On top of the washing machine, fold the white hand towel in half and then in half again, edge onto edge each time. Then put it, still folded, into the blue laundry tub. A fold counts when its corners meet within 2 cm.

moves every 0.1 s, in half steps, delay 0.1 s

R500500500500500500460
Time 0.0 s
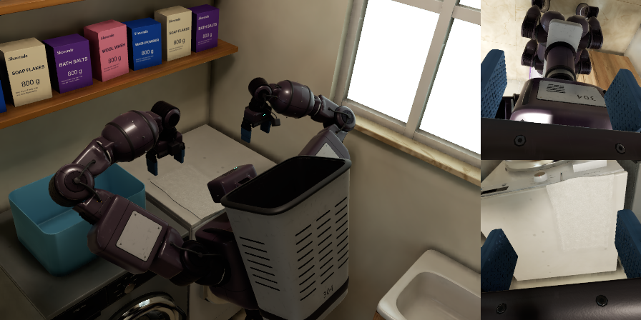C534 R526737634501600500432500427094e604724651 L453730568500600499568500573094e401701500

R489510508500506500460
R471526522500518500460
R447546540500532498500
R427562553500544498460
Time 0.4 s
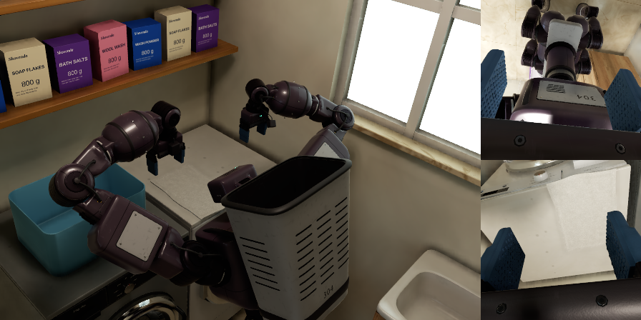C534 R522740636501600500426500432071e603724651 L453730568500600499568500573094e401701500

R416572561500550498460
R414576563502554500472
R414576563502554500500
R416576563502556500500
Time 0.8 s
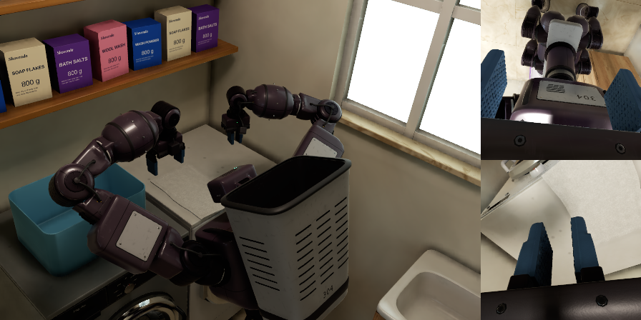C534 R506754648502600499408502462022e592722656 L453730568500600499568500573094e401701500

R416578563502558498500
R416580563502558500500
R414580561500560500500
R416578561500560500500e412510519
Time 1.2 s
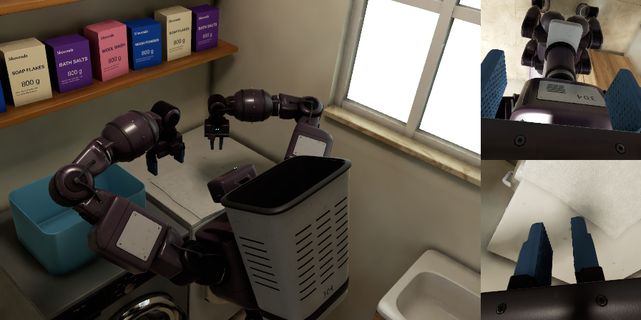C534 R489770660503600499400504501022e576722661 L453730568500600499568500573094e401701500

R416580561502562500500e409512515
R418580560502564500500e407520513
R418582558502566500500e407528512
R420580558502566500500e406534508
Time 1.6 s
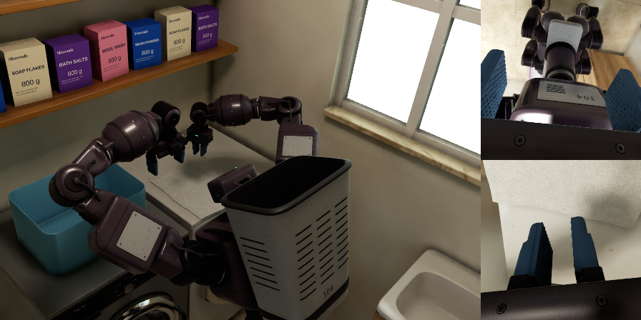C534 R472786672504600497410505543022e558725665 L453730568500600499568500573094e401701500

R425576555502552500500e409536503
R431570550502532500500
R436568546
R438568545500504500500
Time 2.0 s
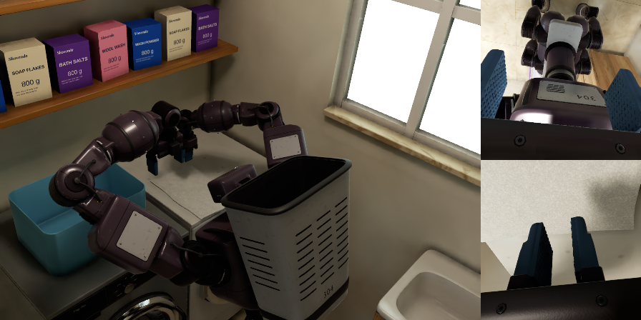C534 R457801683504600496428506569022e539733666 L453729568500600499568500573094e402701500

R440566545
R442564543
R443564541
R443566541
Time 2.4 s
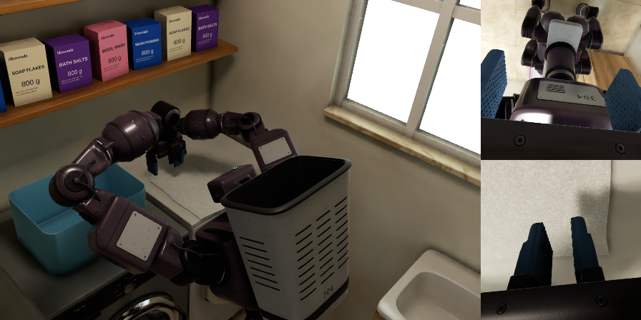C534 R445814692505600496428506569022e523744664 L453730568500600499568500573094e401701500

R451560535
R461546526
R478524515
R489508506
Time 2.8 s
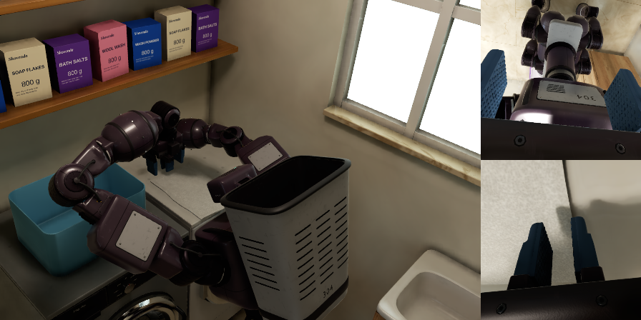C534 R437825698504600496428506569022e508758658 L453730568500600499568500573094e401701500

hold
hold
R500504500
R500516498502500502500
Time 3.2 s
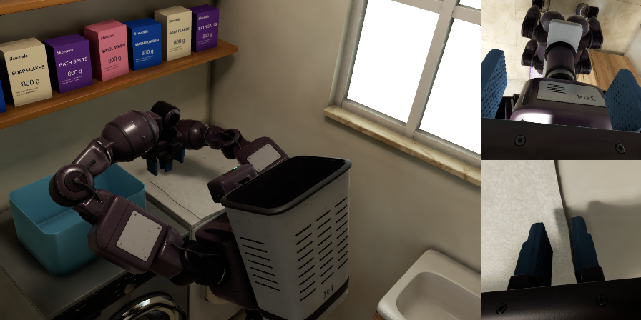C534 R435826698504600496428505569022e506760656 L453730568500600499568500573094e401701500

R499532494503500504500
R499540494
R498536498502500502500
R498528498
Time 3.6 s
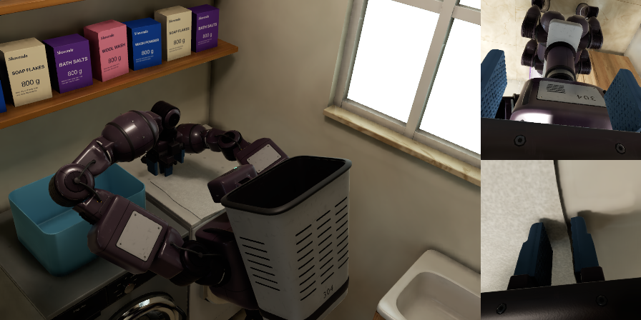C534 R435832698502600497428504569022e507762657 L453730568500600499568500573094e401701500

R500524498
R502528498
R500532498
hold
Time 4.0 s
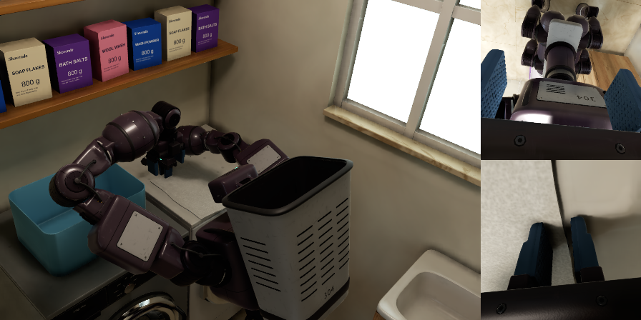C534 R435833698501600499428502569022e506764656 L453729567500600500568500573094e402701500

R500532498
hold
hold
hold
R500520498500500500478
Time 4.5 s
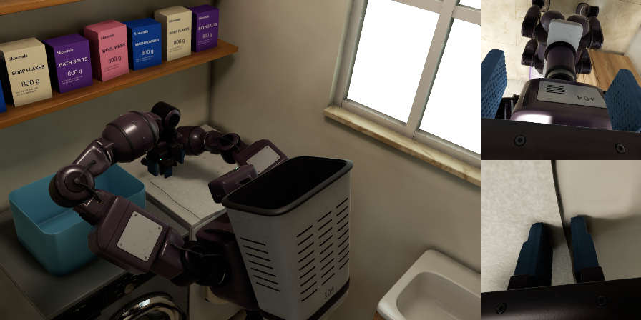C534 R435833698502600498428503569022e505765656 L453730568500600499568500573094e401701500

R500508498
R500506500
hold
hold
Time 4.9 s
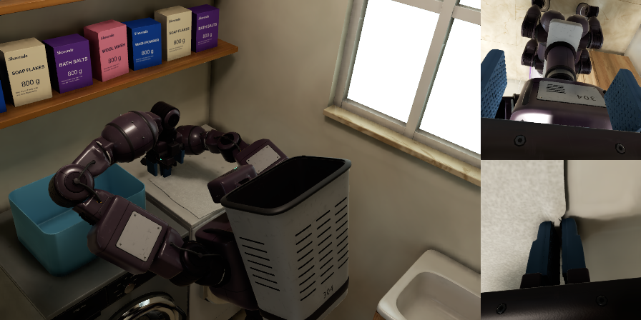C534 R435833697503600497428504569003e506764657 L453730568500600499568500573094e401701500

hold
hold
hold
hold
R506500497507500505500
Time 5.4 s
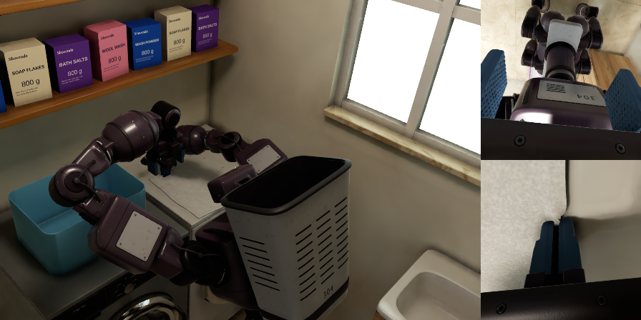C534 R435833698502600498428503569003e506763657 L453729568500600500568500573094e401701500

R509490493514500512500
R516478488521500521500e572434536
R516472484524500525500
R517476481526500529500
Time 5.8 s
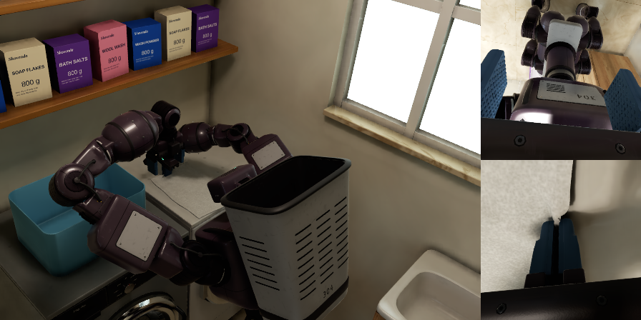C534 R437830696492599509429488569003e515756662 L453729568500600499568500573094e401701500

R516488484526500529500
R516492486526500529500
R516488484526500527500
R526484472521500521500
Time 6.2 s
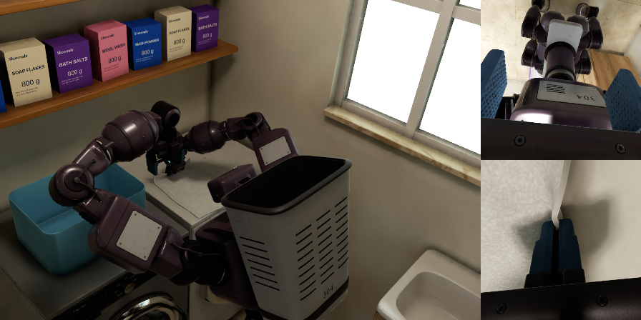C534 R441827692473592527434462564003e528745666 L453730568500600499568500573094e402701500

R535484463514500514500
R542488457502500502500e539470502
R544490457490500489500e526472500
R541492460479500481500
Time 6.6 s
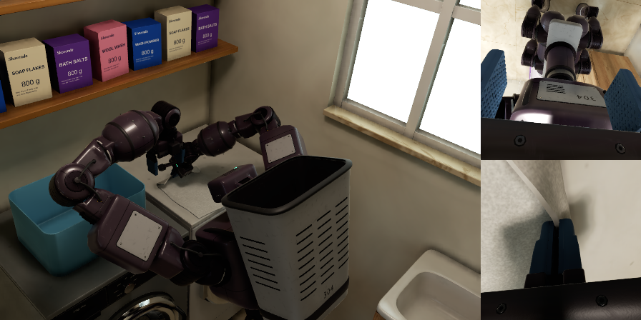C534 R447824686466588534437452561003e537738667 L453729568500600499568500573094e402701500

R537496462474500475500
R541500460474500475500
R549502450478500477500
R556502443481500481500
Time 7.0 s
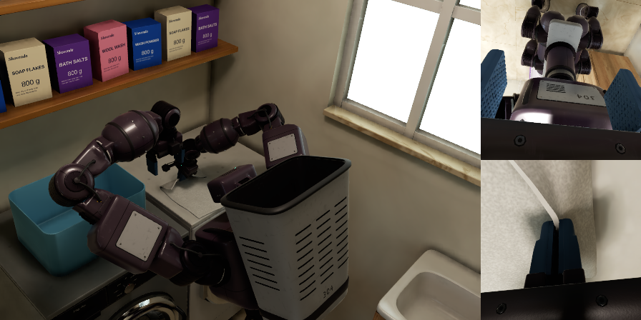C534 R457822677481596518431473567003e541735667 L453730568500600499568500573094e401701500

R560502441484500484500e528486500
R560504441486500486500e530486500
R560504441488500488500e530488500
R558504441495500495500e534490499
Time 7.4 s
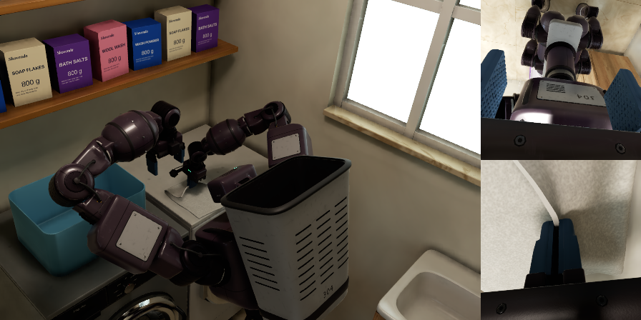C534 R469822665491599509429487569003e547732667 L453730568500600499568500573094e401701500

R556504443502500502500
R556508443505500505500
R557512445505500505500
R555520448507500507500
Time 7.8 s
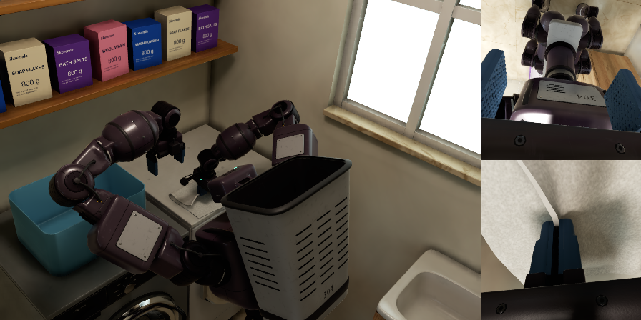C534 R481823653489599510429485569003e555730667 L453729568500600499568500573094e401701500

R550526452510500511500e531506502
R537528462510500511500
R523524476509500509500
R510516488
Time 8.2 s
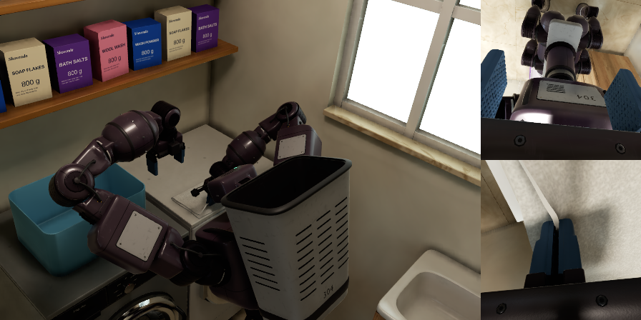C534 R490828644483597516430476568003e561732667 L453729568500600499568500573094e401701500

hold
hold
hold
R498500500500500502538
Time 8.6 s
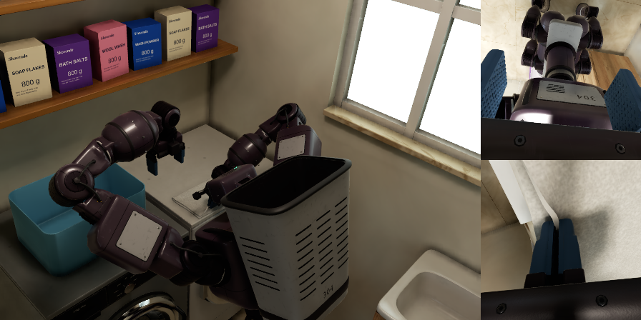C534 R491829643482597518431474567003e561733667 L453730568500600499568500573094e401701500

hold
R500502500
hold
hold
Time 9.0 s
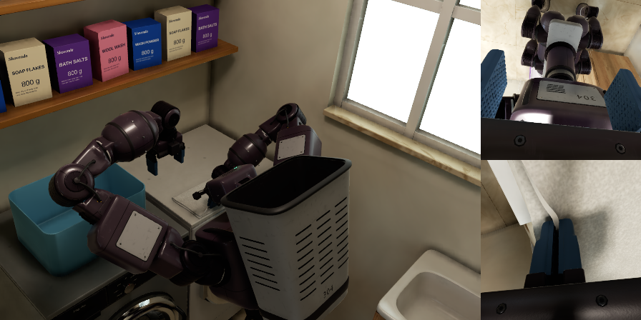C534 R490829644481597518431474567003e562734667 L453730568500600499568500573094e401701500

hold
hold
hold
R500492500
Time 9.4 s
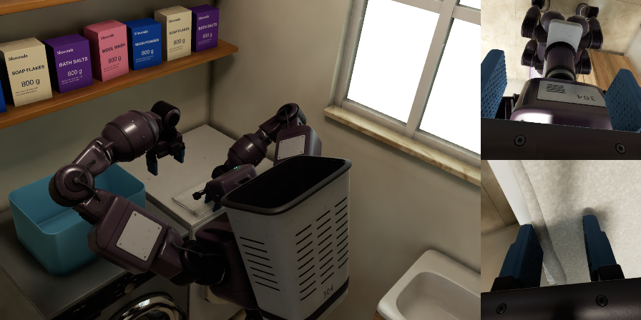C534 R490829644481597518431474567041e562734668 L453730568500600499568500573094e401701500

R500482500
R500468500500504498500
R502458502498512498500
R503458510492526499500
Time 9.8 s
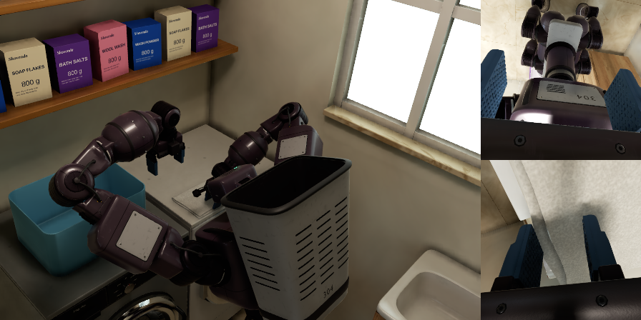C534 R490825644482597518432474569041e563732667 L453730568500600499568500573094e401701500

R509468523486546500500
R514478540482560501500e538492495
R520482556482564501500e539494492
R523486563482564501500e541498492
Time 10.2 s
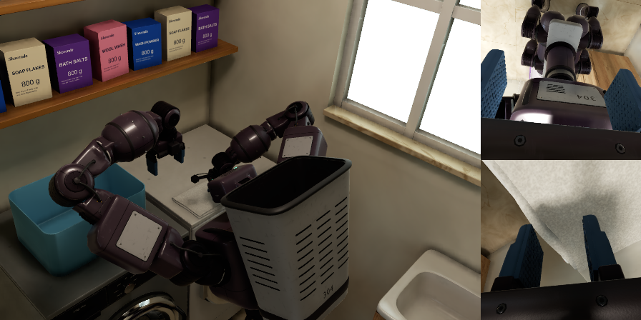C534 R492819649487598514458482589041e569730666 L453730568500600499568500573094e401701500

R523490563482564501500e535500493
R521496562480564501500
R518502556480566501500
R518510552482566499500
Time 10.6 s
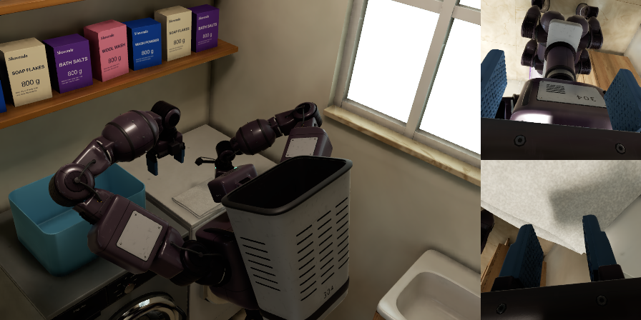C534 R497817662491599505502495600041e576730664 L453730568500600499568500573094e402700500

R517514550482564499500
R518520552482564501500
R516526552482564501500
R515528544484556500500e497510505
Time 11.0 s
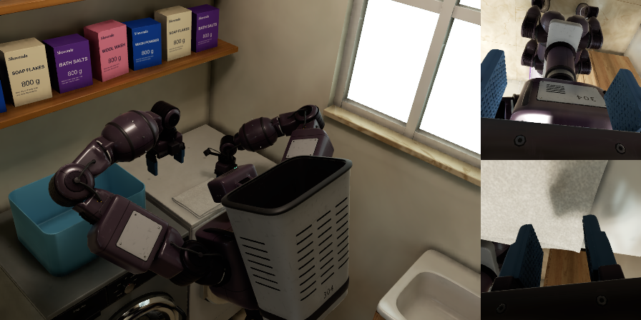C534 R500820672492600495546508588041e579733664 L453730568500600499568500573094e402701500

R509524533488542500500e494504503
R505514521494526501500
R501504510498512500500
hold
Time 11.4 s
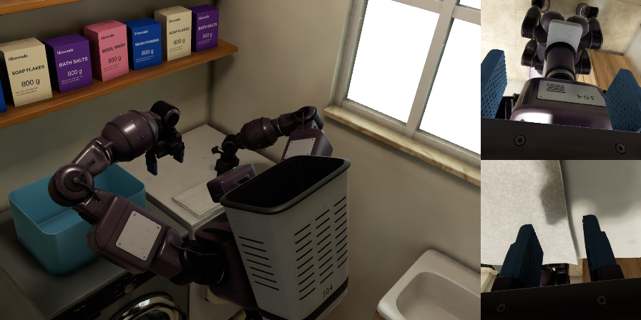C534 R501824679490599490568514572041e579734665 L453730568500600499568500573094e401701500

hold
hold
R497514496500500500491
R497526492
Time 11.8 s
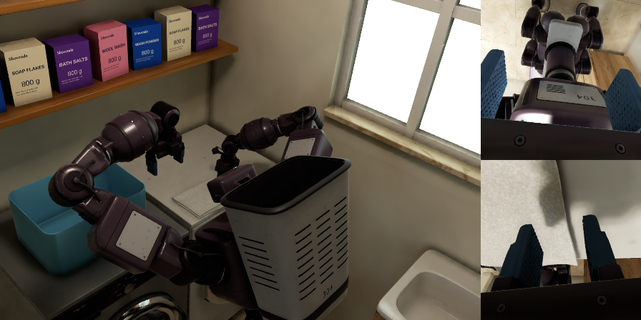C534 R501825679491599490569514572041e578734665 L453730568500600499568500573094e401701500

R495534495
R496530501
R500524500
R502518498
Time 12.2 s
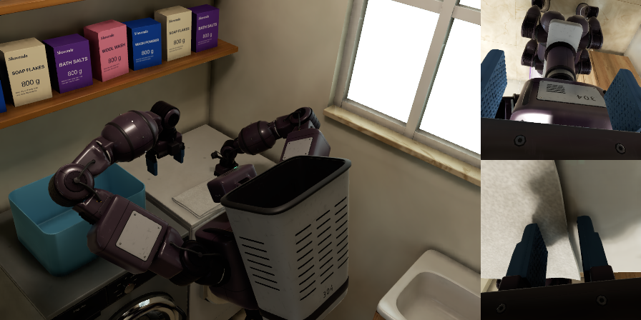C534 R501831678491599490569514571032e575736666 L453730568500600499568500573094e401701500

R500516500
R500516500
hold
hold
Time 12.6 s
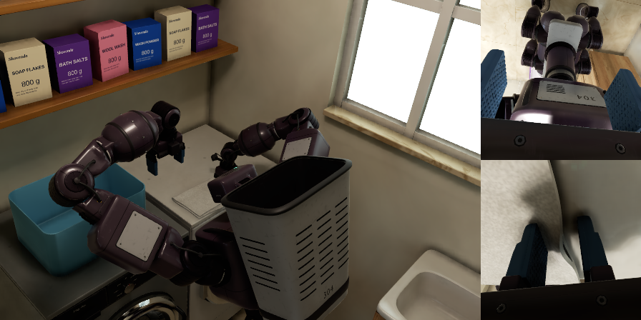C534 R501833678490599490569514571032e574737667 L453730568500600499568500573094e402701500

R500508500500500500500
hold
hold
R500508500500500500468
R500506500
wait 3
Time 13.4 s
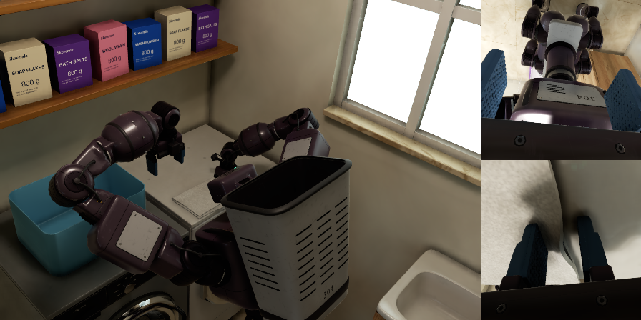C534 R501833678490599490568514572025e574737667 L453730568500600499568500573094e401701500

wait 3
R502508502
hold
hold
R500502500507500493500
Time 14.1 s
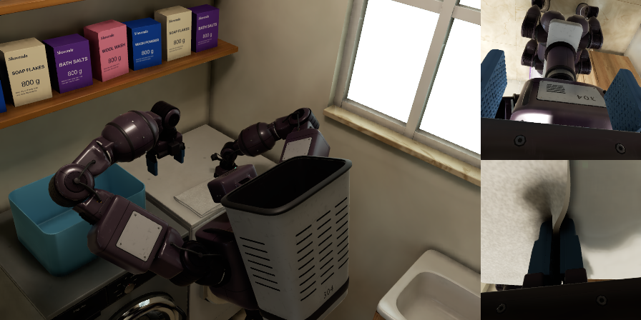C534 R500833678490599490568514572005e575737667 L453730568500600499568500573094e401701500

R498496498514500488500
R493488493521500481500
R488480488527500474500
R486474484528498472500e452486503
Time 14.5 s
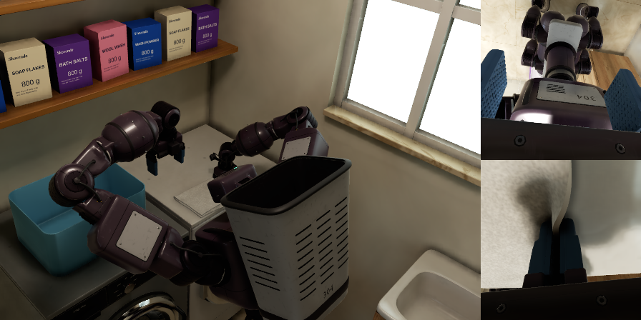C534 R500832677497600498569504572004e572736667 L453730568500600499568500573094e401701500

R483472482530498471500
R481474481530500471500
R475470479530500471500
R472470472528500472500
